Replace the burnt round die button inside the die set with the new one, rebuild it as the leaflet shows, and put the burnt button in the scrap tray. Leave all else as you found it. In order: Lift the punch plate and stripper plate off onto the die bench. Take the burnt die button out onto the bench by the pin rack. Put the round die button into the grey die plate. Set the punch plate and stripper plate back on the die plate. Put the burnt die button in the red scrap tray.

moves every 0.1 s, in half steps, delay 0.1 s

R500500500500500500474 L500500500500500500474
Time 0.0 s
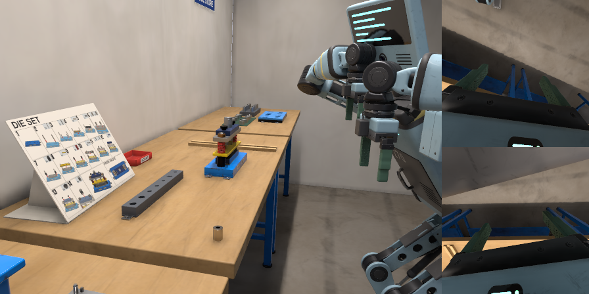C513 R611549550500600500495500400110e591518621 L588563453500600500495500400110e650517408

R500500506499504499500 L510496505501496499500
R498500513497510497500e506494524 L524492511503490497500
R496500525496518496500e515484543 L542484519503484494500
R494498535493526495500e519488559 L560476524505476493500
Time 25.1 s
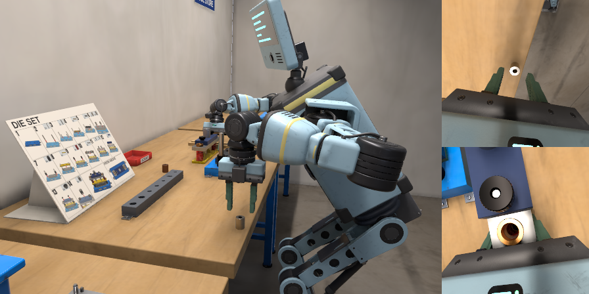C513 R491604668488588454403500525056e572554717 L514595468500600500597500474044e578550428

L501528501
L500522500
L500514500
hold
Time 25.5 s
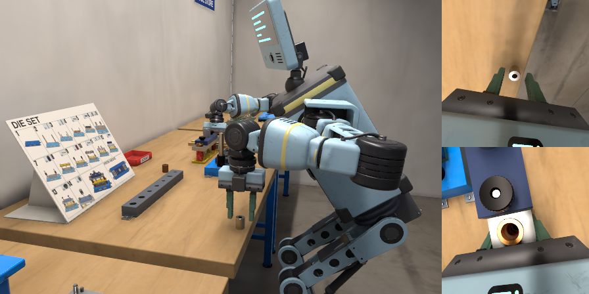C513 R491604668488588454403500525056e572554717 L514600468500600500597500474044e579549428

hold
L501498501500500500470
hold
hold
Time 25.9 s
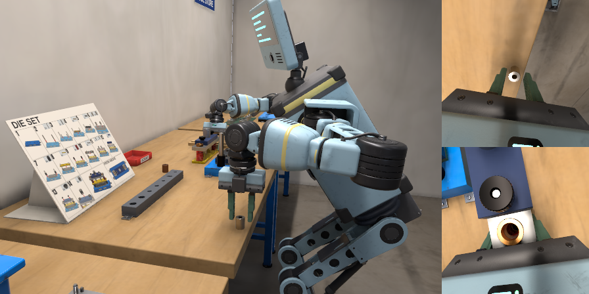C513 R491604668488588454403500525056e572554717 L514600468500600500597500474023e579549428

L499500501
hold
L500500500
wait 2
L500480503
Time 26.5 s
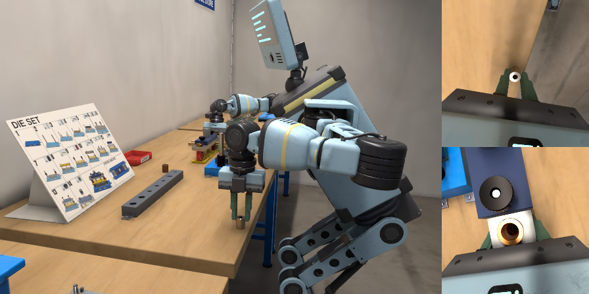C513 R491604668488588454403500525056e572554717 L514600468500600500597500474023e579549428

L498458507
L493436525
L488424546
L486428567
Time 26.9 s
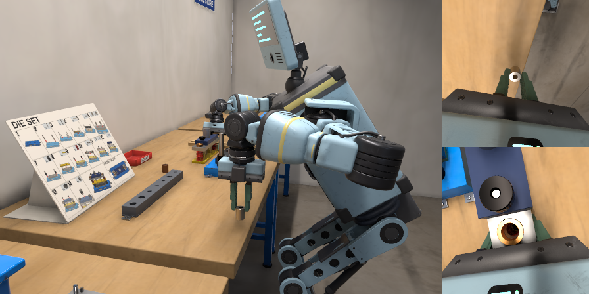C513 R491604668488588454403500525056e572554717 L513589472500600500597500474023e572549428

L484442580
L480454590
L475462594
L475468597e387476540
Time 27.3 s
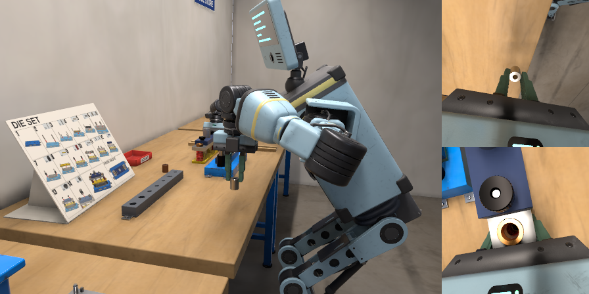C513 R491604668488588454403500525056e572554717 L509577490500600499597500474023e548546432

L476472601503500500500e391470550
L478472600e396472558
L478472597e400474568
L479470598e408470574
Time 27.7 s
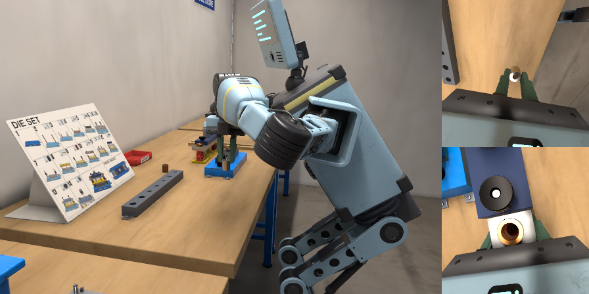C513 R491604668488588454403500525056e572554717 L503571511500600500597500474023e524540444

L480470603e416462583
L483472603e427458586
L486472603e441448590
L489470606e451448589
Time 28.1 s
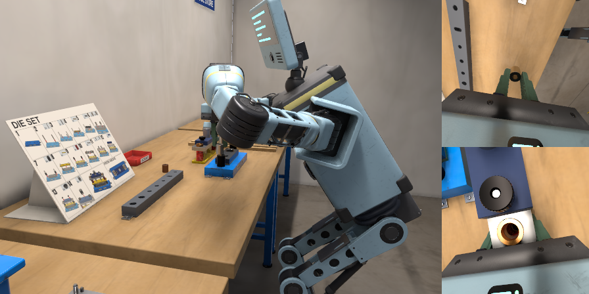C513 R491604668488588454403500525056e572554717 L499564534501600500597499474023e507530463

L492470606e457456595
L496472602
L499474599
L505474602
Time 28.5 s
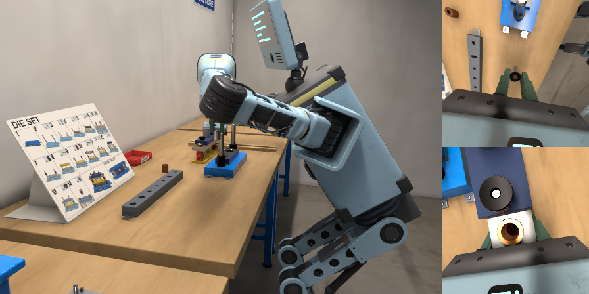C513 R491604668488588454403500525056e572554717 L498558556501600500597500474023e498522485

L512472604
L519474605e495468600
L523484604e502470602
L523512596e501490589
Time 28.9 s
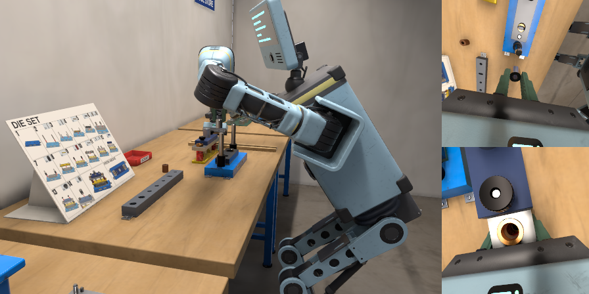C513 R491604668488588454403500525056e572554717 L500553577501600500597499474023e496517502

L524546582e497510573
L518578557
L511596533
L506596516
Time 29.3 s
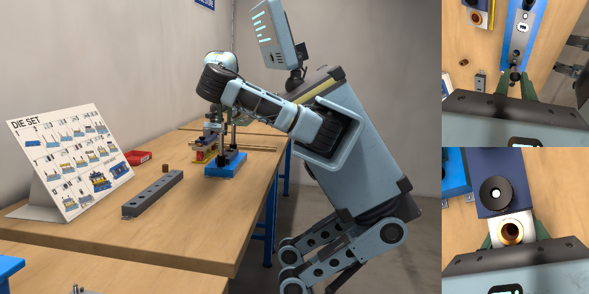C513 R491604668488588454403500525056e572554717 L505564595500600500597500474023e495521520

L504586507
L503562503
L500538500
L500520500
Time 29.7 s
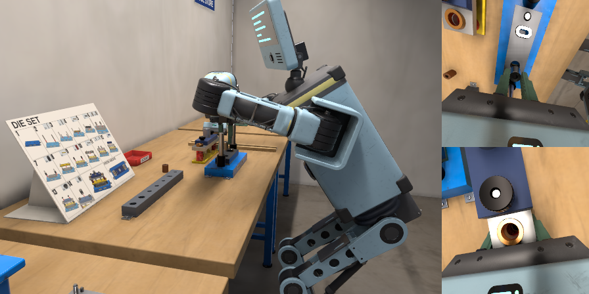C513 R491604668488588454403500525056e572554717 L506581597500600501597500474023e492528520

L500510500
L501504501
L501502501
hold
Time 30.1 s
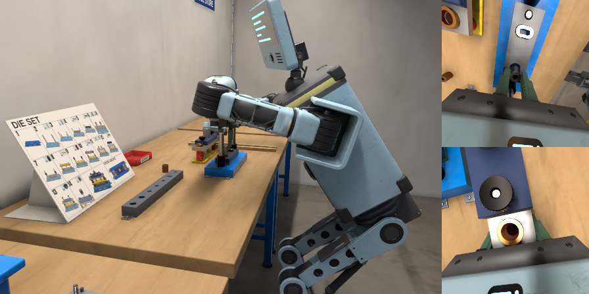C513 R491604668488588454403500525056e572554717 L505583597500600501597500474023e492529520

L500500500
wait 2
L499502501
L499506501
L500510503
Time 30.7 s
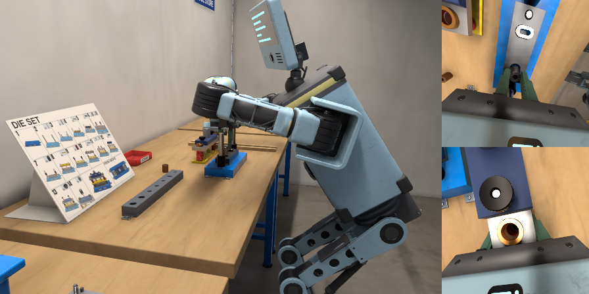C513 R491604668488588454403500525056e572554717 L505584597500600501597500474023e492529521

L500512503
L499512501
L500510500
L500510500
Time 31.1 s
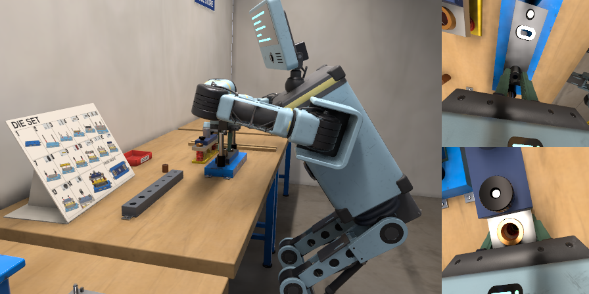C513 R491604668488588454403500525056e572554717 L505586597500600501597500474023e492531521

L500512500
L500512500
L500512500
L500512500
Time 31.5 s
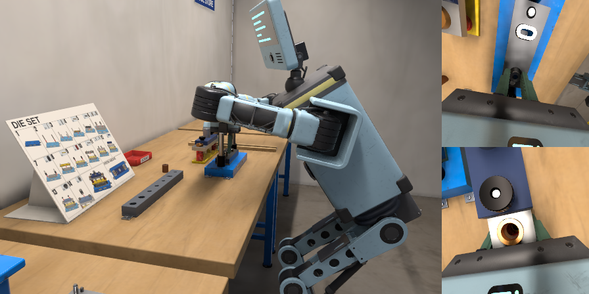C513 R491604668488588454403500525056e572554717 L505589597500600501597500474023e491532521

L500512500
L500512500
L500508500
hold
hold
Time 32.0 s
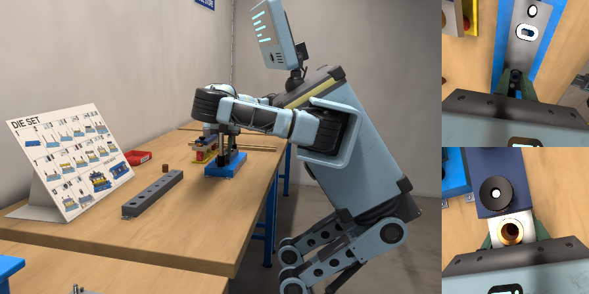C513 R491604668488588454403500525056e572554717 L505591597500600501597500474023e491533521

L500500500
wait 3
L500500500500500500515
L500500500500500500513
hold
hold
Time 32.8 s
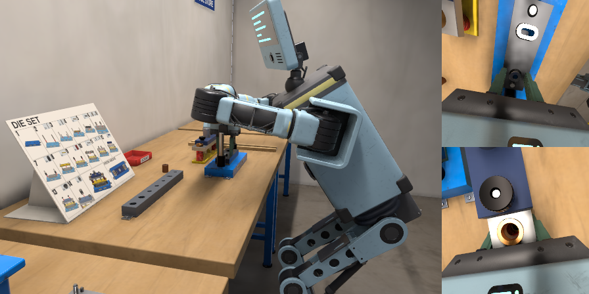C513 R491604668488588454403500525056e572554717 L505591597500600501597500474036e491533521

L500498503500500500510
L499484501
L497464503
L494440503
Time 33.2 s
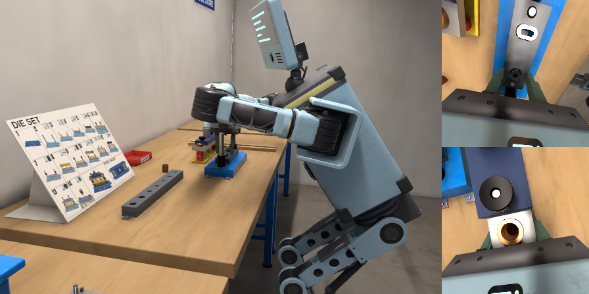C513 R491604668488588454403500525056e572554717 L505587597500600501597500474046e492531521

L490424507500500500538
L468430527511500498500
L446450550523500492500
L428468561530500491500
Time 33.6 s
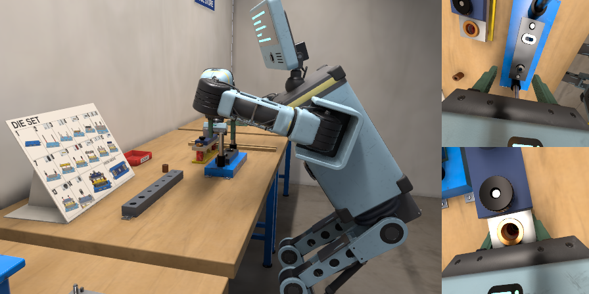C513 R491604668488588454403500525056e572554717 L498572603503600509597500474084e493528521

L425486561533500491500
L433512554536500491500
L443540545536500491500
L452564536531500493500
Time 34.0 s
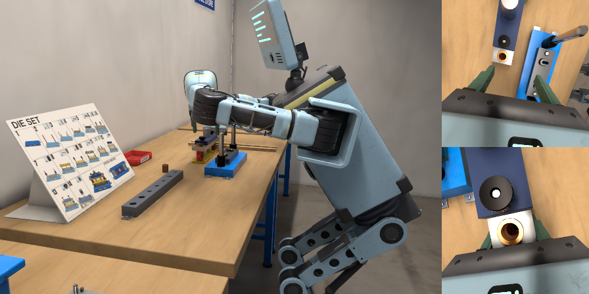C513 R491604668488588454403500525056e572554717 L483574614510594534596500474084e490538521

L462580533526500495500
L482594533517500498500e497562500
L500598533
L509578527
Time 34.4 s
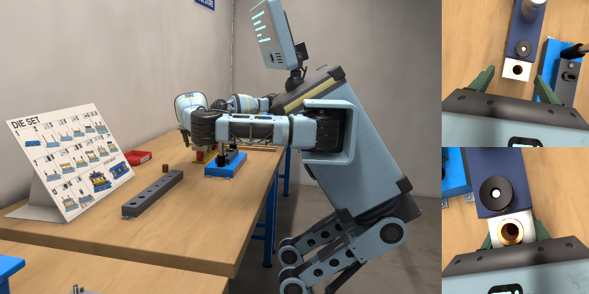C513 R491604668488588454403500525056e572554717 L478593621512588546596500473084e490551522

L508558520500500500500
L502540514
L500528511
L500514506
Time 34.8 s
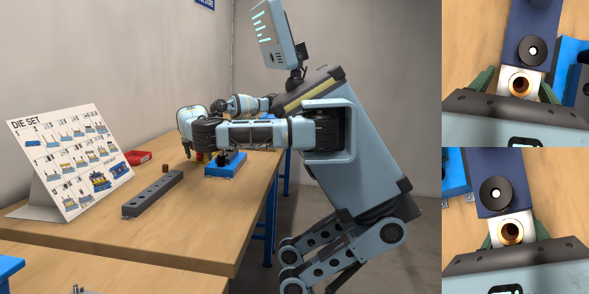C513 R491604668488588454403500525056e572554717 L479603625512588546596500473084e490557525

hold
hold
L500500500500500500462
hold
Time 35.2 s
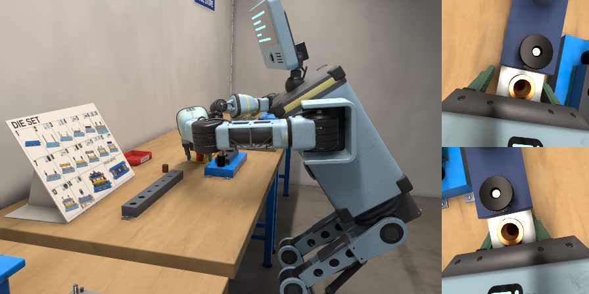C513 R491604668488588454403500525056e572554717 L479604625512588546596501473083e491557525

hold
hold
hold
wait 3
R501484507 L496486501
